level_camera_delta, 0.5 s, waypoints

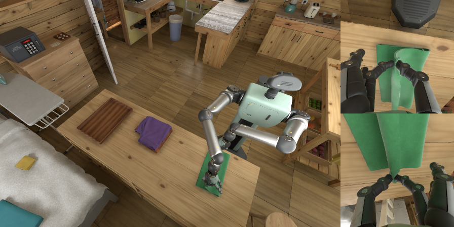R 309 1216 279, 6 97 -24, 89 -16 -42, 1, tips 0 -19 144, 23 78 145, 0 -1 145, -23 86 142. L 439 1214 561, -2 100 2, 89 3 -45, 1, tips 0 5 145, 23 -77 145, 0 -14 146, -23 -77 145. Base. Camera 1312, 2 80 60, 100 -2 0

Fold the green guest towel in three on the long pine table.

R481549510505500501499t500520491i500500500m500473481r500501500 L479551509500500501499t500479487i500500500m500532483r500500500 B500500500
